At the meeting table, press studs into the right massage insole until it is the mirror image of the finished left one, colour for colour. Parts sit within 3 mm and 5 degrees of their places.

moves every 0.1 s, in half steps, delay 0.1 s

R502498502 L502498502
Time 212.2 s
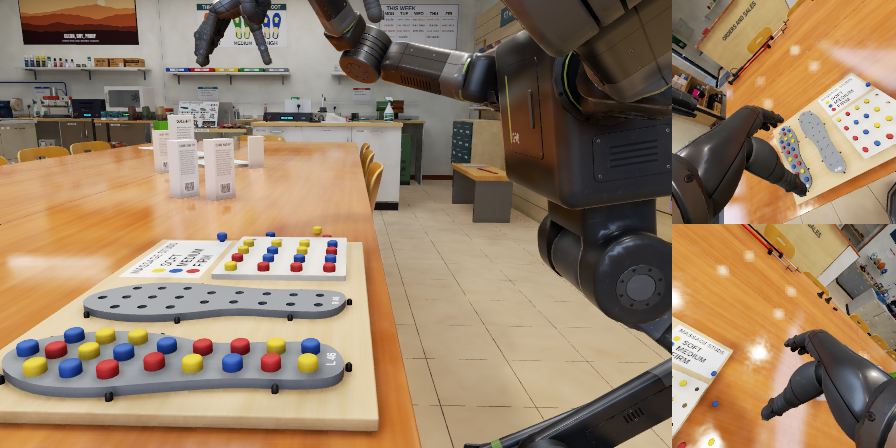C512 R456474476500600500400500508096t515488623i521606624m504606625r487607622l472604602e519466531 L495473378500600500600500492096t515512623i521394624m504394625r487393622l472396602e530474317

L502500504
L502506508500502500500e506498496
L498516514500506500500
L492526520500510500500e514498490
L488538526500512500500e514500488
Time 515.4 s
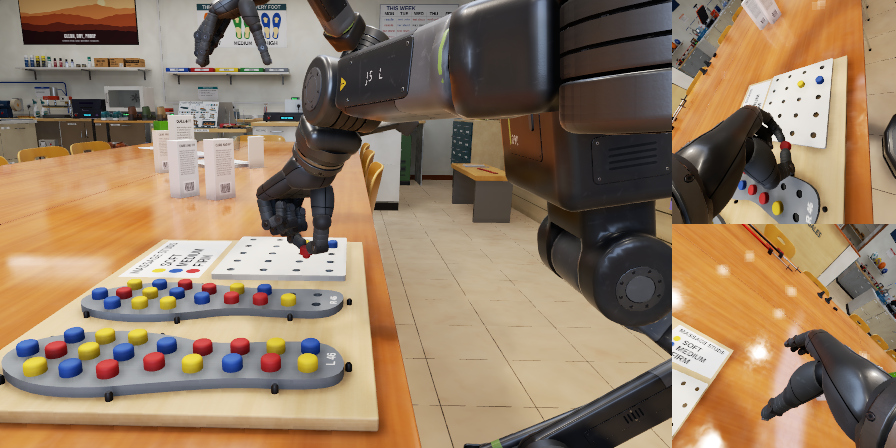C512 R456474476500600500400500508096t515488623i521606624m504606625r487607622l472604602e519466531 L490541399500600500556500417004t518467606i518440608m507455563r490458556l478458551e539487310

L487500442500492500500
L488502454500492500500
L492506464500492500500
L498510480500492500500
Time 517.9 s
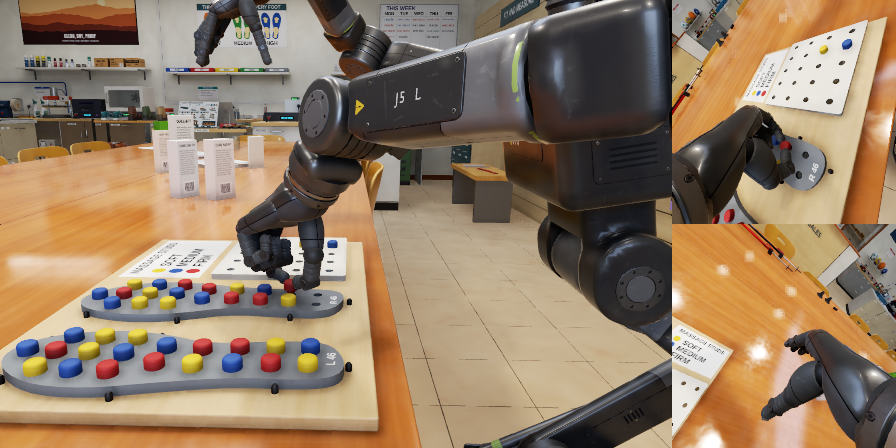C512 R456474476500600500400500508096t515488623i521606624m504606625r487607622l472604602e519466531 L487548385500600500571500430004t518467606i518440608m507455563r490458556l478458551e550489305

hold
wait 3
L504496502
L506498500
hold
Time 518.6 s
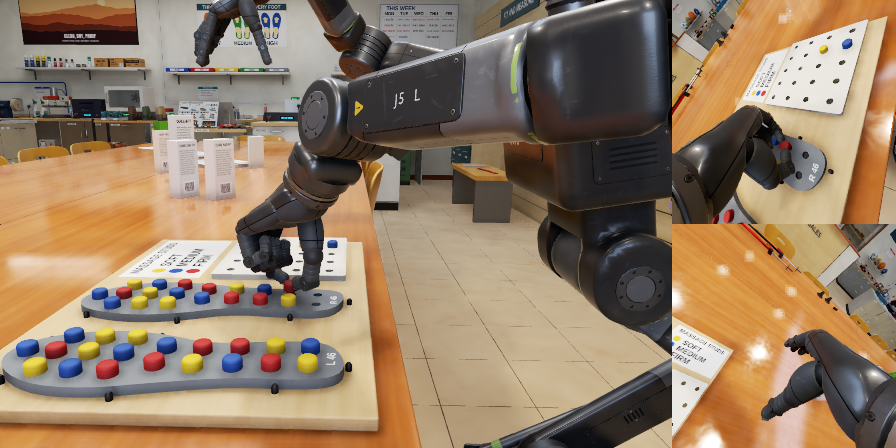C512 R456474476500600500400500508096t515488623i521606624m504606625r487607622l472604602e519466531 L487548385500600500571500430004t518467606i518440608m507455563r490458556l478458551e549489305

L504498502
hold
hold
hold
hold
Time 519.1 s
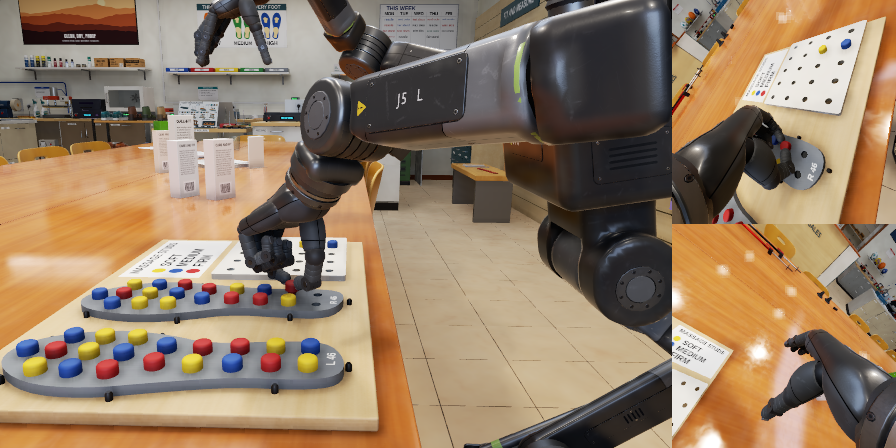C512 R456474476500600500400500508096t515488623i521606624m504606625r487607622l472604602e519466531 L487548385500600500571500430004t518467606i518440608m507455563r490458556l478458551e550489305

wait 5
L500500502
L500502502
L502506502
L502506500
L502508500
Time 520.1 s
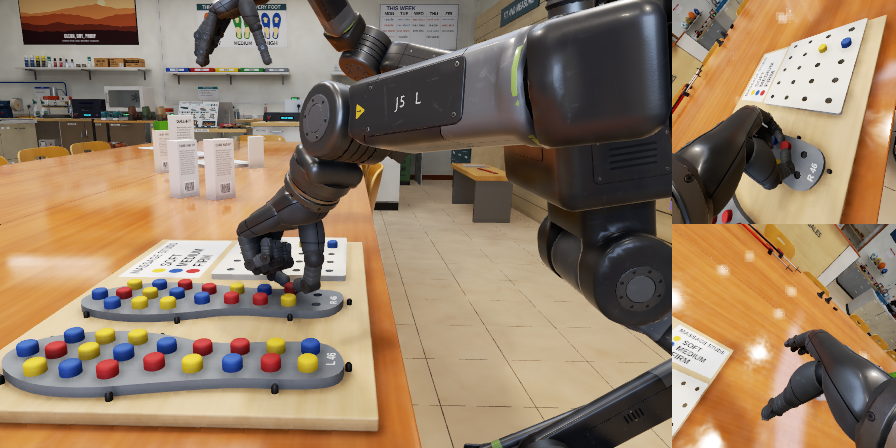C512 R456474476500600500400500508096t515488623i521606624m504606625r487607622l472604602e519466531 L487549385500600500571500430004t518467606i518440608m507455563r490458556l478458551e550489305

L502508500
L502510500
L502512500e496496502
L500514498
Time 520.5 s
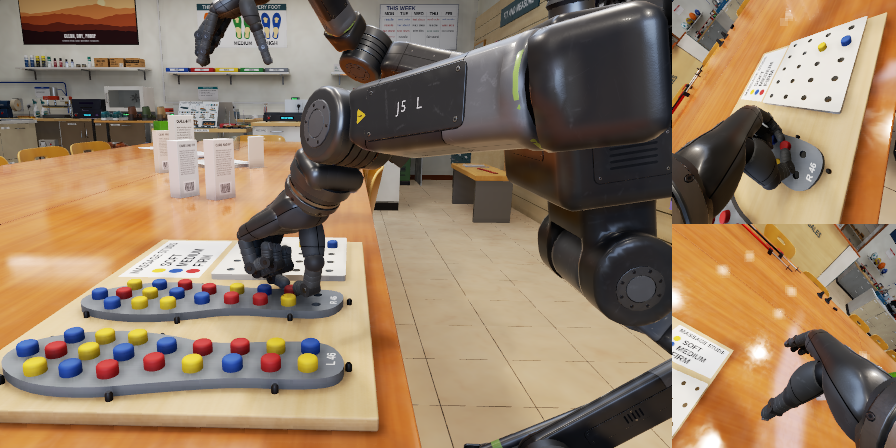C512 R456474476500600500400500508096t515488623i521606624m504606625r487607622l472604602e519466531 L487550385500600500571500430004t518467606i518440607m507455563r490458556l478458551e550489305

hold
hold
L502512500
hold
hold
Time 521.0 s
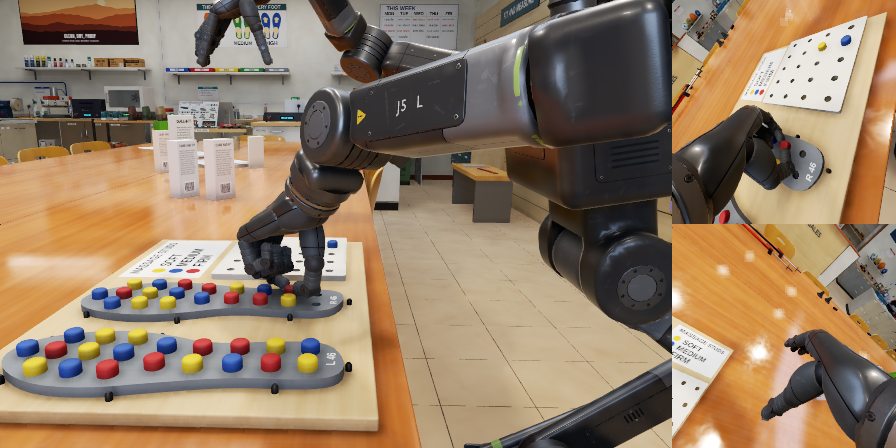C512 R456474476500600500400500508096t515488623i521606624m504606625r487607622l472604602e519466531 L487550385500600500571500430004t518467605i518440607m507455563r490458556l478458551e549488305

L502508498t500495499i501507498r500499500
L500504498t500498499i500502499r500499500
L500502498t500501500i500499500r500501500
L502498500t500502500r500501500
Lt500503500i500498500
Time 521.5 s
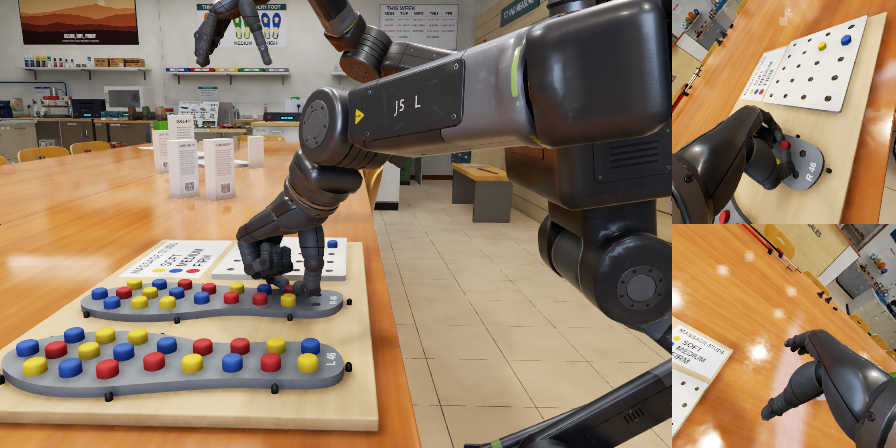C512 R456474476500600500400500508096t515488623i521606624m504606625r487607622l472604602e519466531 L487550385500600500571500430005t518467605i518439607m507455563r490458556l478458551e549488305

L502494502t500503500i500497500
L502490502
L502484502t500501501m500501503r500501502l500501502
L502478502i499499501m500501506r500501504l501502503
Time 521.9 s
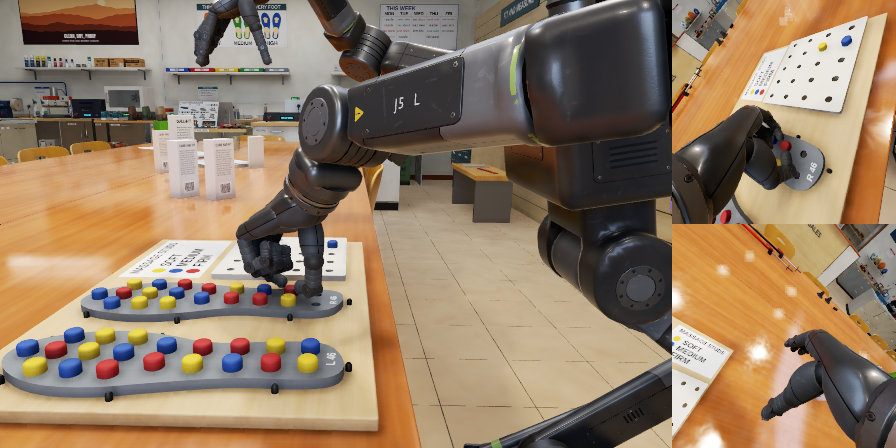C512 R456474476500600500400500508096t515488623i521606624m504606625r487607622l472604602e519466531 L487549385500600500571500430010t518470605i518436607m507455563r490458556l478458551e549488305

L502472504t499501501m500500507l501502505
L504468514500504500500m500500506r500501506l500500504
L508470528500506500500i500499500m499500505l500500503
L514480552500510500500m499500504r500500504l500500503
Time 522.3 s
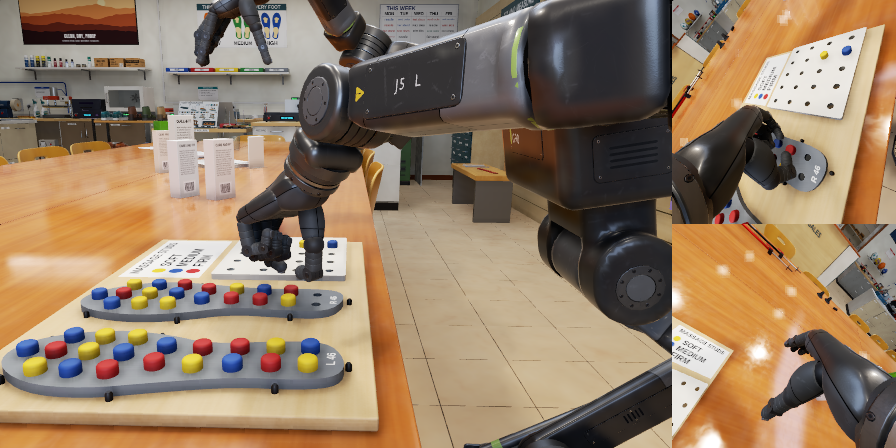C512 R456474476500600500400500508096t515488623i521606624m504606625r487607622l472604602e519466531 L487544386500600500570500429011t517471606i517435608m507456571r490460562l478460556e549487305

L519490572500510500500r500500502l500500502
L523496586500512500500r500500502
L523498586500512500500l500501501
L521498586500512502500e434502543
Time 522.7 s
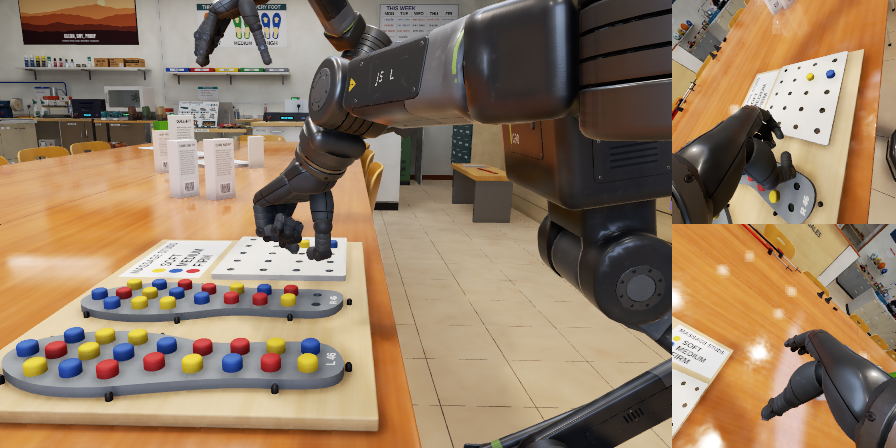C512 R456474476500600500400500508096t515488623i521606624m504606625r487607622l472604602e519466531 L490542400500600500565500424011t517471606i518434608m506456574r490460566l478460559e541488309

L521496584500512502500
L523496586500514500500
L523498584500512500500
L521498584500512500500
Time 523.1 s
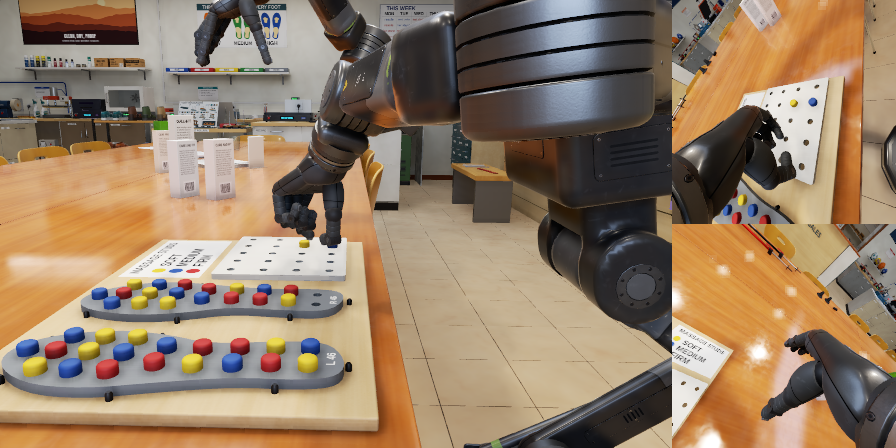C512 R456474476500600500400500508096t515488623i521606624m504606625r487607622l472604602e519466531 L494542416500600500558500419011t517471606i518434608m506456574r490460566l478461559e528488318

L519496582500512500500e439502563
L517498576500512500500
L515500566500512500500
L514506552500510500500
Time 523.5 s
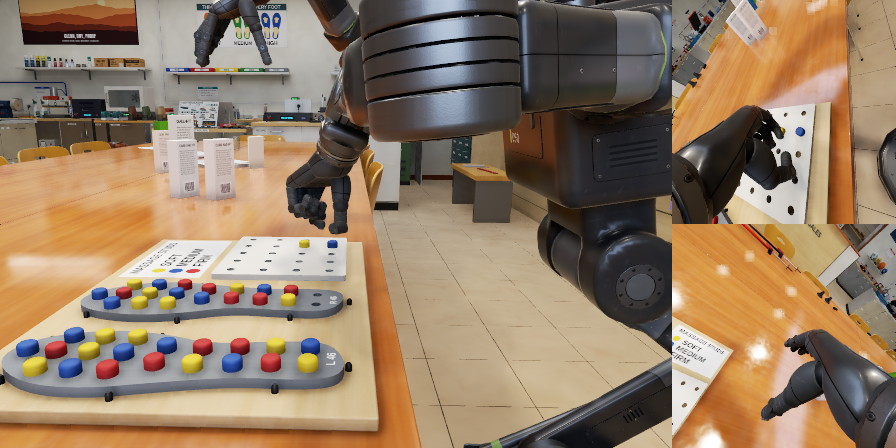C512 R456474476500600500400500508096t515488623i521606624m504606625r487607622l472604602e519466531 L498542431500600499552499415011t517471606i518434608m506456574r490460566l478461559e516489330

L510512536500508500500
L506518520502506502500
L504520510
L504520502
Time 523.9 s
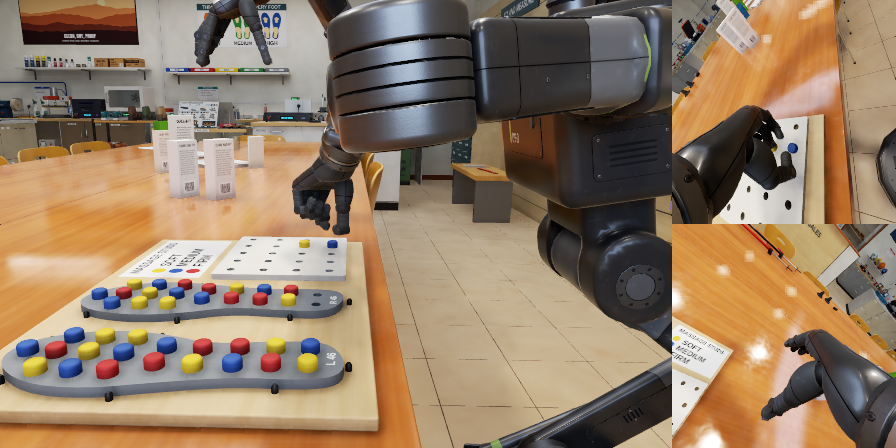C512 R456474476500600500400500508096t515488623i521606624m504606625r487607622l472604602e519466531 L499545438500600500547500412011t517471606i518434608m506456574r490460566l478461559e512491338

L502516500500500500500
L502514500
L500512500
L502508502
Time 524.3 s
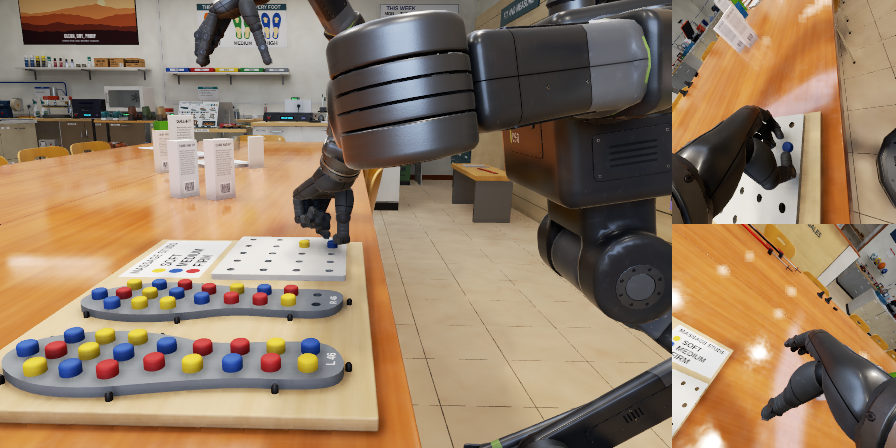C512 R456474476500600500400500508096t515488623i521606624m504606625r487607622l472604602e519466531 L499549438500600500547500412011t517471606i518434608m506456574r490460566l478461559e512494338

L502504500
L502502500
hold
L502500500
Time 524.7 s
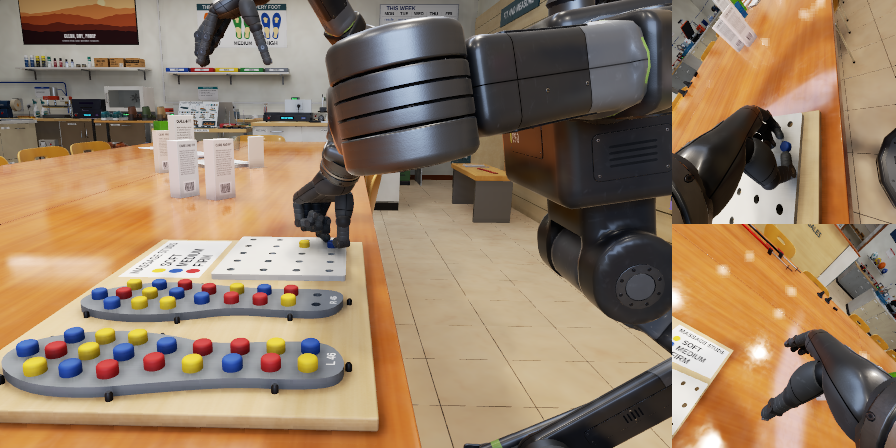C512 R456474476500600500400500508096t515488623i521606624m504606625r487607622l472604602e519466531 L499550438500600500547500412011t517471606i518434608m506456574r490460566l478461559e512495338

hold
hold
L502498498
hold
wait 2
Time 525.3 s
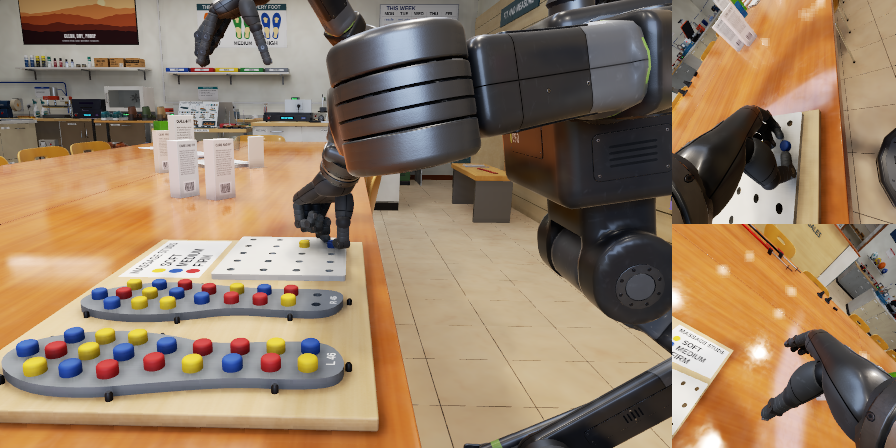C512 R456474476500600500400500508096t515488623i521606624m504606625r487607622l472604602e519466531 L499550438500600500547500412011t517471606i518434608m506456574r490460566l478461559e512495338

Lt500498500i500503500
Lt500495500i500505500
hold
Li501505500
Li501505500
Lt500502500i500502499
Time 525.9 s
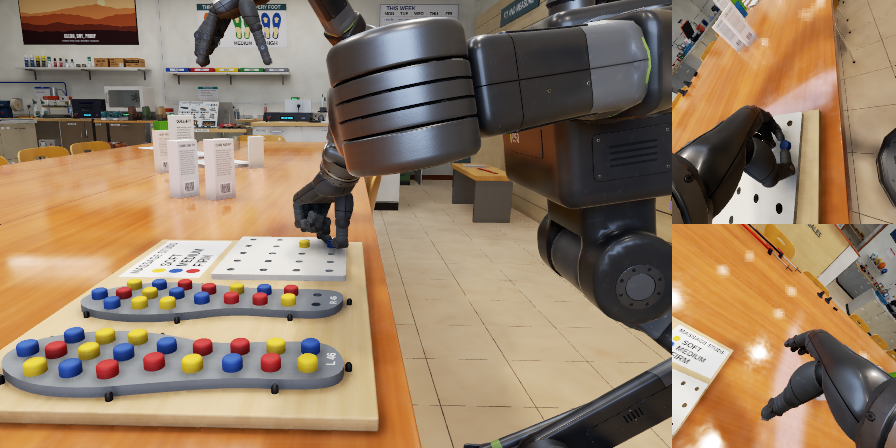C512 R456474476500600500400500508096t515488623i521606624m504606625r487607622l472604602e519466531 L499550438500600500547500412005t517467606i518438608m506456574r490460566l478461559e512495338

Lt501499498i500503497m500500499r500500498l501499499
Lt501495497i501505496m500500497r500500497l501499497
Lt501493497i501505497
Lt501493498i501507498m500500497r500500497l500500497
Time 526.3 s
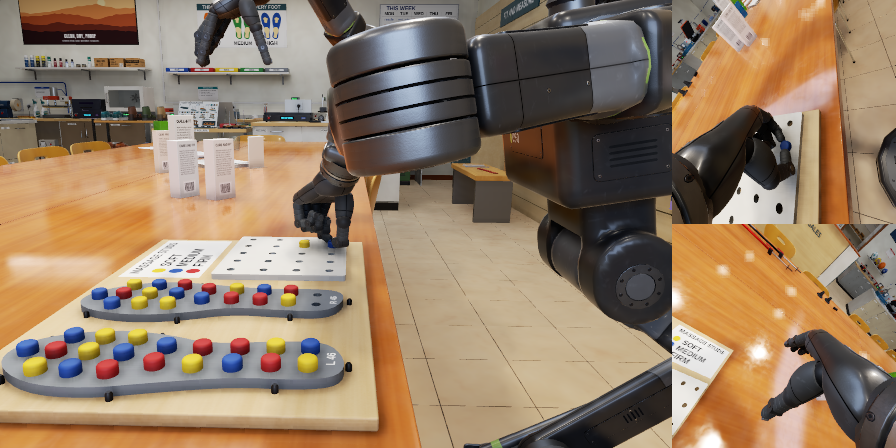C512 R456474476500600500400500508096t515488623i521606624m504606625r487607622l472604602e519466531 L499550438500600500547500412004t517468605i518440607m506456572r490460564l479460558e512495338

Lm500500497r500500497
Lm500500497r500500497l500500498
Li502507496m500500497r500500497l501499498
hold
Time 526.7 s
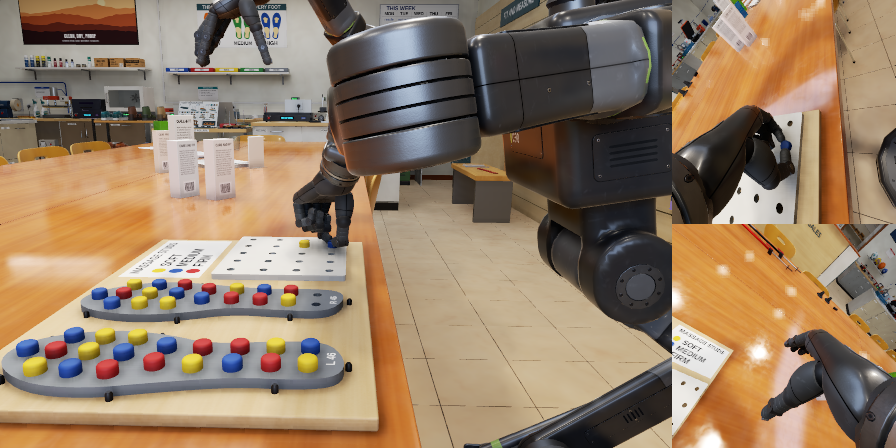C512 R456474476500600500400500508096t515488623i521606624m504606625r487607622l472604602e519466531 L499550438500600500547500412004t517467606i518440608m506456568r490460561l479460555e512495338

Lm500500497r500499497l500499498
hold
Lm500500497l500500498
Lm500499498r499499499l500499498
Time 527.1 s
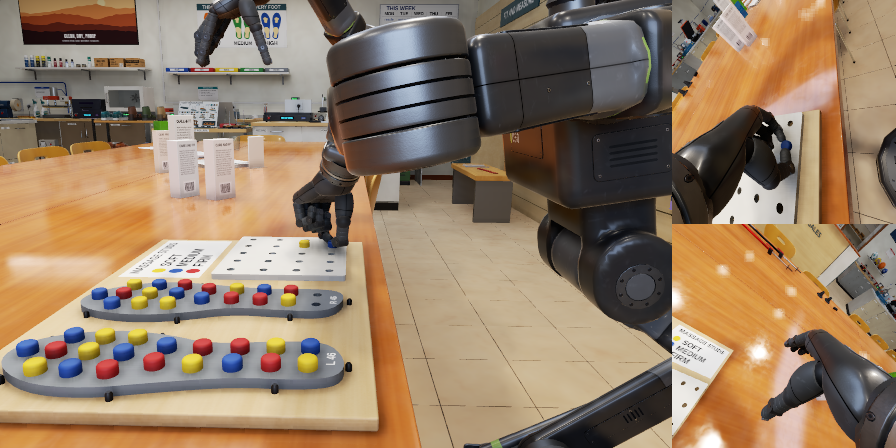C512 R456474476500600500400500508096t515488623i521606624m504606625r487607622l472604602e519466531 L499550438500600500547500412004t518467606i519440608m506456565r491459558l479459553e512495338

hold
hold
Lt500497498i500504498
Lt500501500i500501500m500501500r501500500l500501501
Li500499500
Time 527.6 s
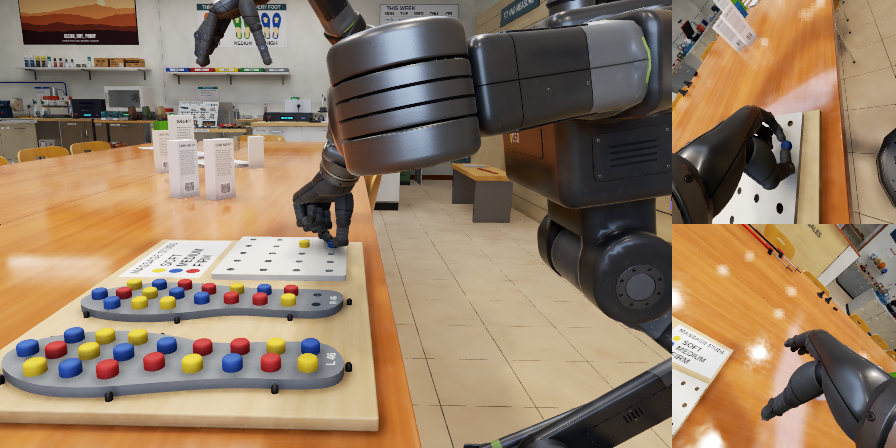C512 R456474476500600500400500508096t515488623i521606624m504606625r487607622l472604602e519466531 L499550438500600500547500412004t518467606i519440608m506455563r490459557l478458551e512495338

Lt500502500i500498500
Lt500503501i500497500
Lt500503500i500497500
Li500496500m500500501r500501501
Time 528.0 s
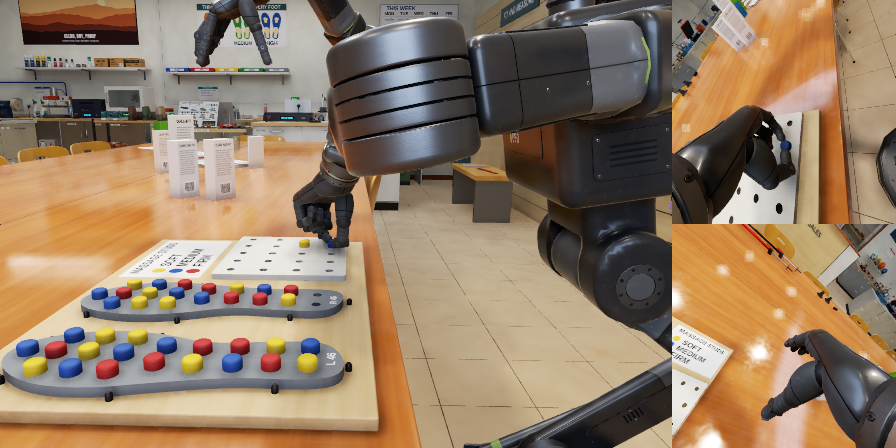C512 R456474476500600500400500508096t515488623i521606624m504606625r487607622l472604602e519466531 L499550438500600500547500412007t518469606i519438608m506456563r491459557l478459552e512495338

Li499497500m500500505r499500503l500500502
Lm500500506r499501504l501502505
Lt500501501m500500506
L502498500m500500506r500501505l500500503
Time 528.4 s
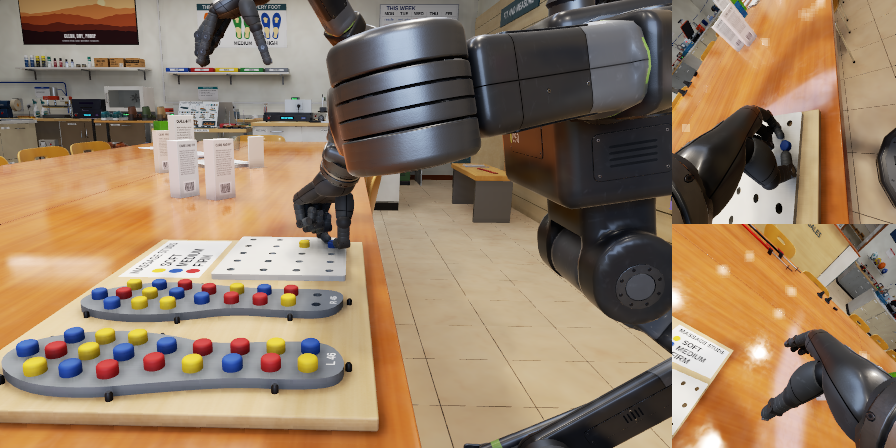C512 R456474476500600500400500508096t515488623i521606624m504606625r487607622l472604602e519466531 L499550438500600500547500412011t518471606i518434608m506456567r490459560l478460554e512495338

L504500502i500501499r500500504l500500503
Lm500500503l500500502
L504502502r500500502
Ll500500501
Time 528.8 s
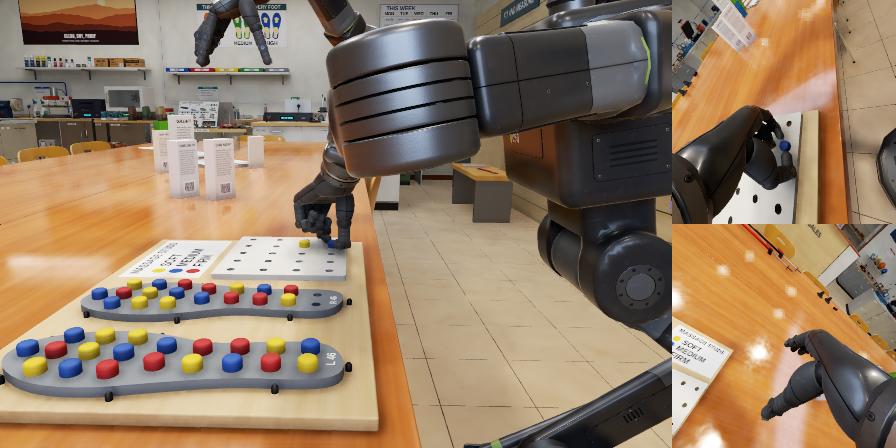C512 R456474476500600500400500508096t515488623i521606624m504606625r487607622l472604602e519466531 L499550438500600500547500412011t518472607i518435608m506456573r490460564l479461558e512495338

hold
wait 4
Lt500495500i500504501
hold
Li500505500
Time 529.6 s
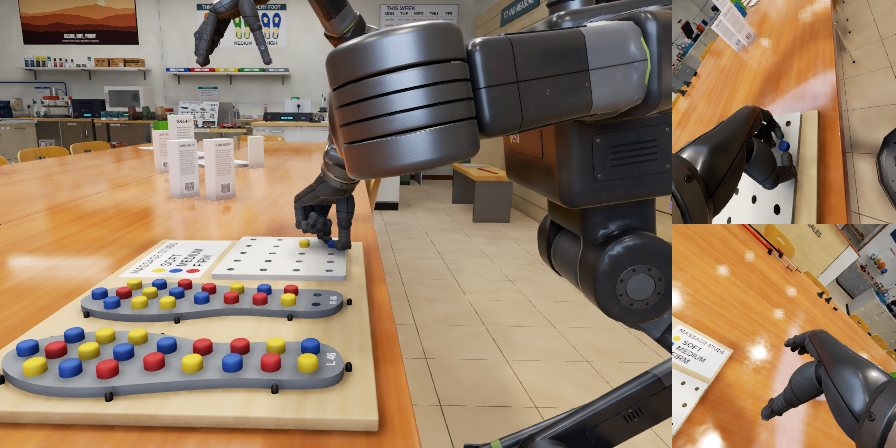C512 R456474476500600500400500508096t515488623i521606624m504606625r487607622l472604602e519466531 L499551438500600500547500412010t518471607i518435608m506456574r490460566l478461559e512496338

Lt500498500i501506500
Lt500502499i500502499
Lt500498498i500504498m500500499r500499499l501500499
Lt501494496i501505496m500500497r500500497l501500497
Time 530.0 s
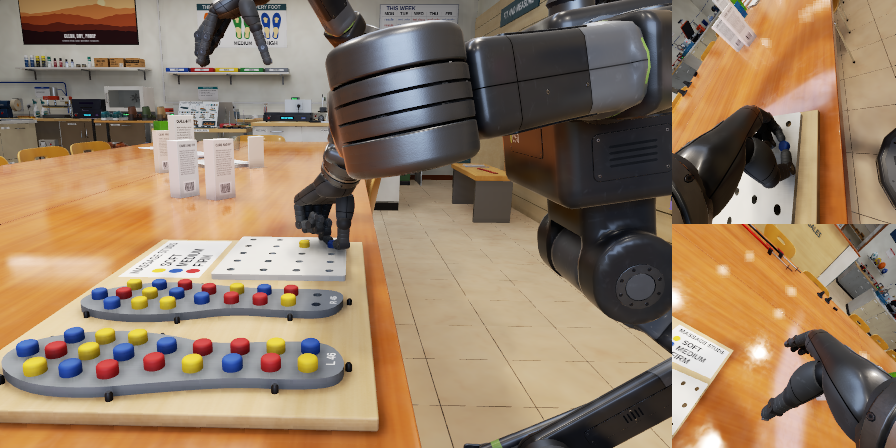C512 R456474476500600500400500508096t515488623i521606624m504606625r487607622l472604602e519466531 L499550438500600500547500412006t517469607i518440609m506456574r490460566l478461559e512496338

Lt501493497i501506497
Lt501492497i501507497m500500497r500500497
Lm500500497r500500497l500500498
Li501508497m500500497l500500498
